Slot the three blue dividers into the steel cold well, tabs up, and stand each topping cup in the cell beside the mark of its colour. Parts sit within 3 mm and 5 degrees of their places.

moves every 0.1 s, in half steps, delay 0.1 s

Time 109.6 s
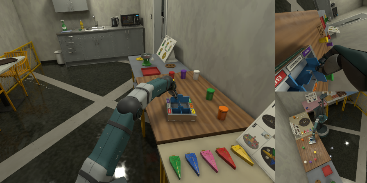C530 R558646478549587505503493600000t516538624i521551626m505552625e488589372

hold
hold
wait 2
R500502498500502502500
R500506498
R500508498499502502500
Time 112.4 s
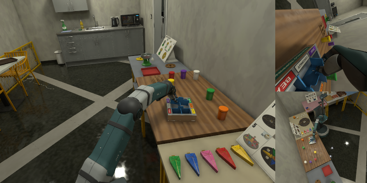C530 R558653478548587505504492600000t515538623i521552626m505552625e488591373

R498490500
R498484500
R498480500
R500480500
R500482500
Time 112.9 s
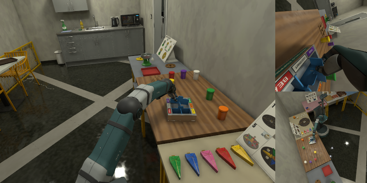C530 R558649478548588504504493600000t516538623i521552626m505552625e488590373

R500482500
R500482500
R500484500
R502488500
hold
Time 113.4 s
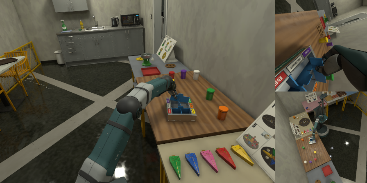C530 R558645478548588505504493600000t516538623i521552626m505552625e488589372

hold
hold
B501500500
B510500500
B525500500
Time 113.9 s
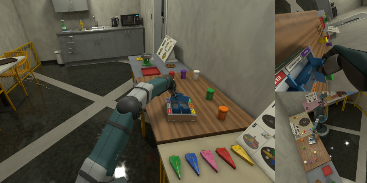C530 R558644479548588505504493600000t516538623i521552626m505552625e487589374

B538500500
R497502503 B544500501
B540500501
B528500500
B512500500
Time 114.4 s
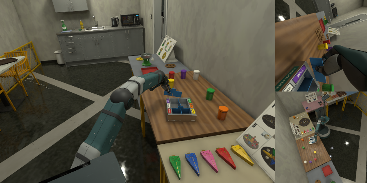C530 R548645497548588504504493600000t516538623i521552626m505552625e479589391

hold
hold
hold
hold
hold
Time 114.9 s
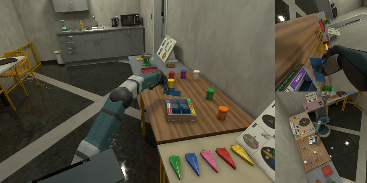C530 R548644497548588504504493600000t516538623i521552626m505552625e478589392

R505500488499500496500
R511502475501498494500
R516500461500498490500
R518500455499498488500
R521502452499498488500
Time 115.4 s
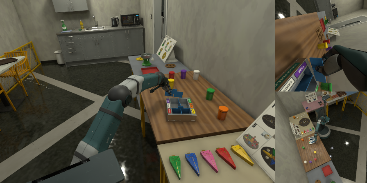C530 R552645489555584505501493600000t516538623i521552626m505552625e477583387

R521504450499498488500
R522506447499498488500
R521508452499500488500
R515514470498500492500
R509520486
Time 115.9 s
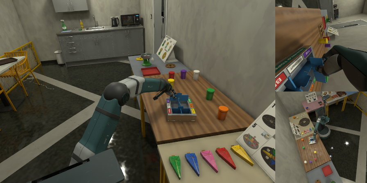C530 R557646478562578506500493600000t516538623i521552626m505552625e477577380

R503516495
hold
hold
hold
R500500502500500498500
R500502502501498498500
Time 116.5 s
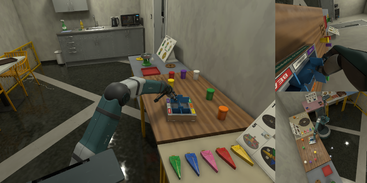C530 R558649478562578505500494600000t516538623i521552626m505552625e477577380

R499504502
R499506502
hold
R500504502
hold
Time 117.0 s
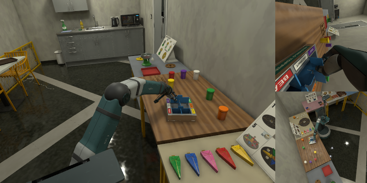C530 R557650478563577506499493600000t516538623i521552626m505552625e477578380

R500500500
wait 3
R501502498
hold
R500504498
hold
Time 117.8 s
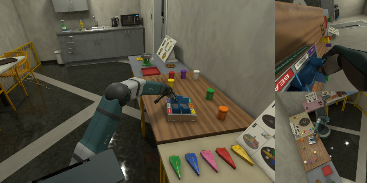C530 R558651478563577506499493600000t516538623i521552626m505552625e477578380

R500502500
hold
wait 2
R500502500
hold
R500504500
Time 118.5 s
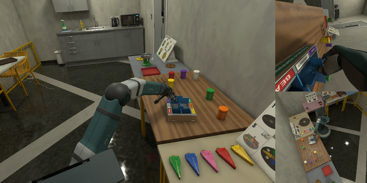C530 R558651478563577506499493600000t516538623i521552626m505552625e478578381

R500504500
R500504500
R500504498
R500504498
hold
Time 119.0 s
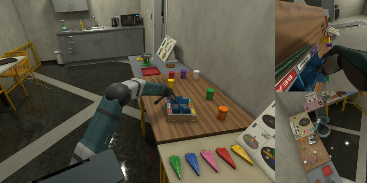C530 R558652478563577506499493600000t516538623i521552626m505552625e478578381

R500502500
hold
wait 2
R500502500
R500506500
R500510500
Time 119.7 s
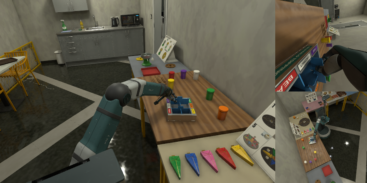C530 R558653478563577506499493600000t516538623i521552626m505552625e478579381

R500512500
R500510500
R500510500
R500510500
R500510500
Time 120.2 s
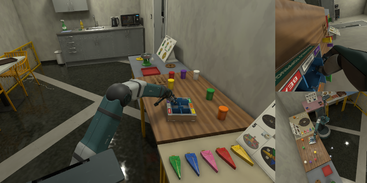C530 R558656478563577506499493600000t516538623i521552626m505552625e478580382

R500510500
R500510500
R500510500
R500510500
R500508500
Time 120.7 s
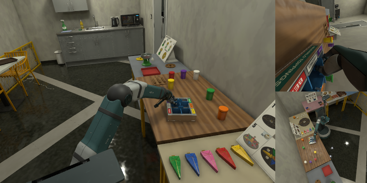C530 R558659478563577506499493600000t516538623i521552626m505552625e479581383

R500506500
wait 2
R500500498
hold
R500500500t502506499i500495498m500498500
Rt501502500i500498500m500499500
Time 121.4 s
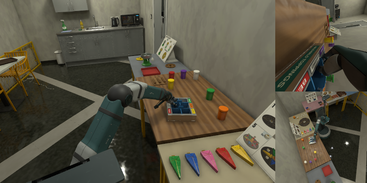C530 R558660478563577506499493600000t516538624i521552626m505552625e479581383

Rt500499500i500501500m500501500
Rt500497500i500503500m500503500
Rt500495499i500507500m500505499
Rt500492500i500511499m500509500
Rt499496501i500508500
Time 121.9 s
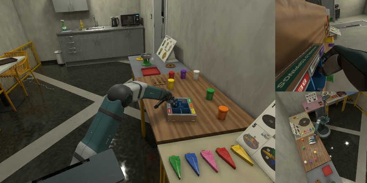C530 R558660478563577506499493600008t516534624i521557626m505556625e479581383

Rt499499501i500504500
hold
hold
hold
R500494500e500494500
R500482500e500482500
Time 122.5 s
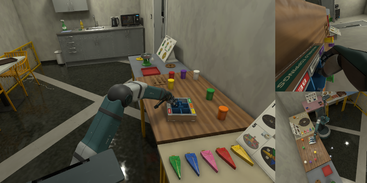C530 R558659478563577506499493600016t515531625i521563626m505562626e479580383

R500470500e500470500
R500460500e500460500
R500450500e500454498
R500446500e497452497
R500452500e500456498
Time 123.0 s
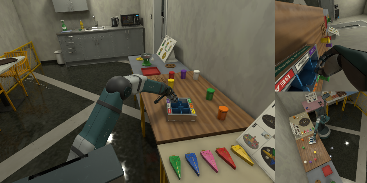C530 R558648478563577506499493600016t515531625i521563626m505562626e479570382

R500458500e500458500
R500460500e500458500
R500458500e500458500
R500458500e500458500
R500458500e500458500
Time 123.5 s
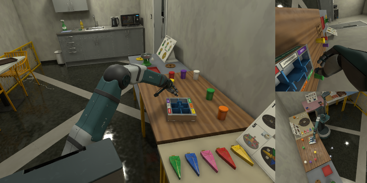C530 R558635478563577506499493600016t515531625i521563626m505562626e479558382

R500456500e500456498
R500458500e500458500
R500458500e500458500
R500458500e500458500
R500458498e500458500
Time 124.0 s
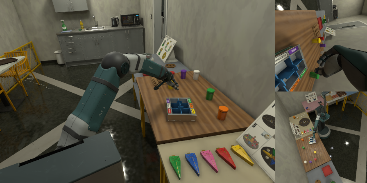C530 R558624478563577506499493600016t515531625i521563626m505562626e479547382

R500460498e500458500
R500466500e502462501
R500480500e503472503
R500492500
hold
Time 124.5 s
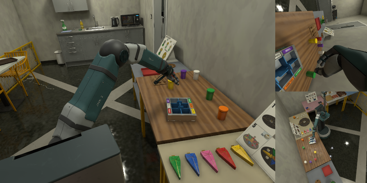C530 R558618478563577506499493600016t515531625i521563626m505562626e479538383

hold
hold
hold
R479502505501500506500
R453508509503502512500t500497500i500503500m500504500
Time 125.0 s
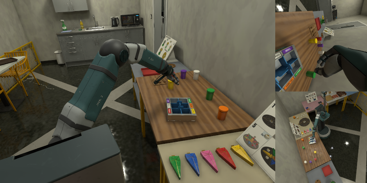C530 R554618479561579506500492600017t515531625i521563626m505562626e478538383

R431510512504504518500
R419510515504506524500t500496500i500504500m500504500
R412510519504506526500t500495500i500505500m500504500
R410512519504506524500t500495500m500504500
R410512517502506524500t500494500i500506500m500506500
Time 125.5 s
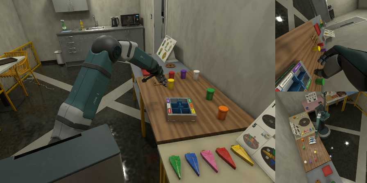C530 R534621482545589507506489599029t515525625i521569626m505569626e471534383

R410514517502506524500i500504500
R408516518502506524500t500494500i500506500m500506500
R408514518499506523500
R408512518499506523500t500493500i500506500m500506500
R408512518499506523500t500496500i500503500m500504500
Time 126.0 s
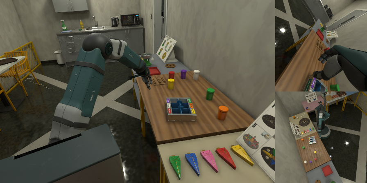C530 R509625487525597505514491599044t515517625i521577626m504577626e464533385

R408512520497506523500t500493500i500507500m500507500
R410512519497508521500t500496500i500504500m500504500
R410512519497508521500t501493500i500507500m500507500
R411514517496508519500m500504500
R428512515495506515500t500492500i500507500m500507500
